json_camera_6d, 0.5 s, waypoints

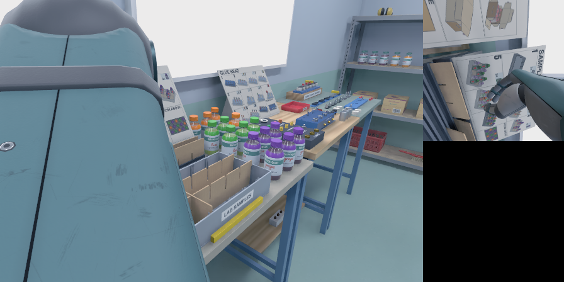R -249 -21 732, 28 50 82, -84 -28 46, 13, tips 15 33 124, 21 60 125, 4 61 125. Base. Camera 412, 3 -93 -37
{"arm": {"position": [-0.249, -0.021, 0.732], "rotation": [-0.459, 0.820, -0.341, -0.843, -0.281, 0.459], "gripper": 0.013, "thumb": [0.015, 0.033, 0.124], "index": [0.021, 0.060, 0.125], "middle": [0.004, 0.061, 0.125]}, "base": [0.000, 0.000, 0.000]}

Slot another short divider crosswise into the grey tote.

{"arm": {"position": [-0.248, -0.021, 0.732], "rotation": [-0.460, 0.819, -0.343, -0.841, -0.279, 0.464], "gripper": 0.013, "thumb": [0.015, 0.033, 0.124], "index": [0.021, 0.061, 0.125], "middle": [0.004, 0.061, 0.125]}, "base": [0.021, 0.000, -0.022]}
